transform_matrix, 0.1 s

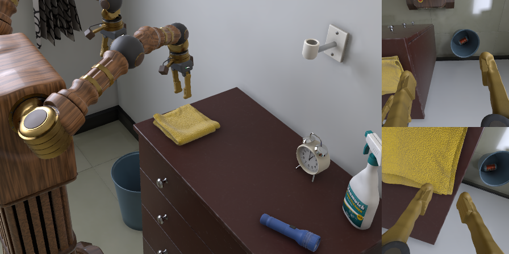R 590 -14 945, 3 -15 -99, -3 99 -15, 40. L 417 144 1046, 0 -1 -100, -23 97 -1, 100. Camera -230 -1236 1943, 45 64 -62, 83 -56 3
right matrix: -0.999 -0.035 0.027 0.590 -0.038 0.987 -0.153 -0.014 -0.022 -0.154 -0.988 0.945; gripper: 0.040
left matrix: -0.974 -0.226 -0.002 0.417 -0.226 0.974 -0.007 0.144 0.004 -0.006 -1.000 1.046; gripper: 0.100

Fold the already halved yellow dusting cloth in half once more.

right matrix: -0.998 -0.030 0.052 0.593 -0.039 0.986 -0.164 -0.014 -0.046 -0.166 -0.985 0.939
left matrix: -0.974 -0.226 -0.003 0.418 -0.226 0.974 -0.007 0.144 0.004 -0.006 -1.000 1.046
